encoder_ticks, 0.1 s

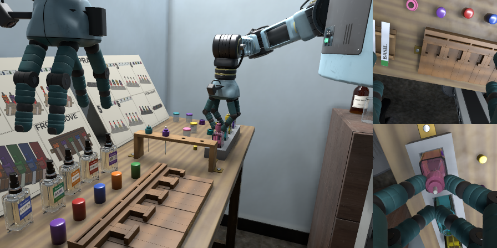R joints 61 58 -80 132 -111 89 -82, 338 -170 88, 0 0 -100, 91 -42 0, 13, tips 19 -14 130, 19 15 130, -19 5 130, -19 -5 130. L joints 88 49 -80 83 -93 98 -56, 538 284 220, 0 0 -100, 0 -100 0, 112, tips 19 66 131, 19 -66 131, -19 -66 131, -19 66 131. Torso joints 694. Base. Camera 349 613 301, 11 -96 -27, -99 -13 4
2744,2705,1135,3549,783,3061,1113,13,19,-14,130,19,15,130,-19,5,130,-19,-5,130,3045,2611,1141,2996,994,3165,1405,112,19,66,131,19,-66,131,-19,-66,131,-19,66,131,694,0,0,2048

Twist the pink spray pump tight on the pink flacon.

2716,2697,1158,3562,772,3077,1415,0,19,-3,126,19,-2,122,-19,-11,121,-19,11,121,3045,2611,1141,2996,994,3165,1405,112,19,66,131,19,-66,131,-19,-66,131,-19,66,131,694,0,0,2048
